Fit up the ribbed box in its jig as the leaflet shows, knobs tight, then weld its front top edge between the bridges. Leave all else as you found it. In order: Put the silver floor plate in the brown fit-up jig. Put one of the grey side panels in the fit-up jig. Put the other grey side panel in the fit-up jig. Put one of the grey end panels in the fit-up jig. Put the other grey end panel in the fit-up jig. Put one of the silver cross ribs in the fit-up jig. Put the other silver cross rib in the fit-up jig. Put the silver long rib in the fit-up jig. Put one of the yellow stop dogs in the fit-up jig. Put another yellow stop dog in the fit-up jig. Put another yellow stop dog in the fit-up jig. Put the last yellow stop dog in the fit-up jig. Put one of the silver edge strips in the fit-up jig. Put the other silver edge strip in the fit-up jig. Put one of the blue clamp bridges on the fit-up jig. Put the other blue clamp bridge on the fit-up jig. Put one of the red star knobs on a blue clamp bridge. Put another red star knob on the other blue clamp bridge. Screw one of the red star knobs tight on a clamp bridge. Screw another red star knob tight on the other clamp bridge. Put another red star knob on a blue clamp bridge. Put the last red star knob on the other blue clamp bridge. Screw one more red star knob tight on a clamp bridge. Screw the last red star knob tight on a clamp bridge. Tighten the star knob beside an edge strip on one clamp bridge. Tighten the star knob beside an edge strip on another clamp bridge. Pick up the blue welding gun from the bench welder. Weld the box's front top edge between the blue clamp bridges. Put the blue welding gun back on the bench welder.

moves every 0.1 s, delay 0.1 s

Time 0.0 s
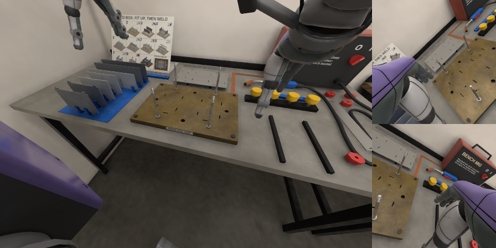C545 R542541309500600500552500585096t515488623i521606624m504606625r487607622e591503245 L450519339500600500448500415096t515512623i521394624m504394625r487393622e389522293

hold
R500497500 L500497500
R500490500e500497501 L500491499e499490498
R500482499e499492501 L499482499e498480496
R500475499e498487501 L499475499501500500500e498472494
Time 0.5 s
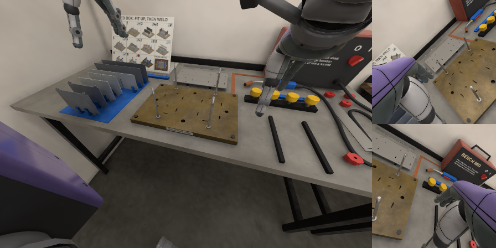C545 R542540310500600500552500585096t515488623i521606624m504606625r487607622e591504246 L450518340500600500448500415096t515512623i521394624m504394625r487393622e390522293

R499476500e498485500 L500475500e498472494
R499477500e498484500 L500477500e498474495
R500479500e498483499 L500479500e498475495
R500480500e499483499 L500480500e498476495
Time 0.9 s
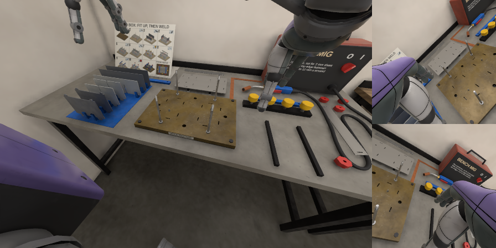C545 R543538311500600500552500585096t515488623i521606624m504606625r487607622e591506248 L451517341500600501448501415096t515512623i521394624m504394625r487393622e390519292

R500479500e498482499 L501479500e498473495
R500480501e499482499 L501480501e498474495
R501487501e500486499 L500486501e498480496
Re501497500 L500496501499500500500
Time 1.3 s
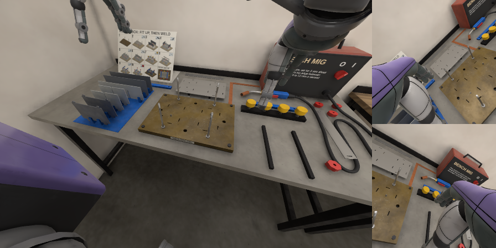C545 R544539313500600500552500585096t515488623i521606624m504606625r487607622e592508249 L452517343500600501448501415096t515512623i521394624m504394625r487393622e390517292

hold
hold
hold
hold
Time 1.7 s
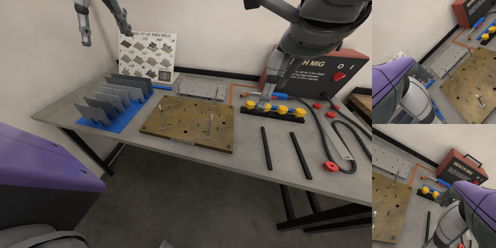C545 R544540313500600500552500585096t515488623i521606624m504606625r487607622e592509249 L452519343500600500448500415096t515512623i521394624m504394625r487393622e390516291

hold
Li499500500m500508500r500503501
Li497500500m500530494r500525500
Li495500500m501553474r501555484
Li495500500m502552453r502559458
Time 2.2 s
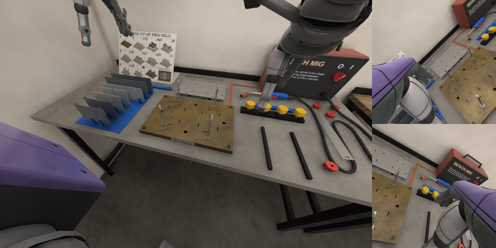C545 R544540313500600500552500585096t515488623i521606624m504606625r487607622e592509249 L452518343500600500448500415096t515512623i520394624m504405625r487400623e390516291

Lm502531457r503539446
Lr502512463
Lr501502484
Lm500500498r500500495
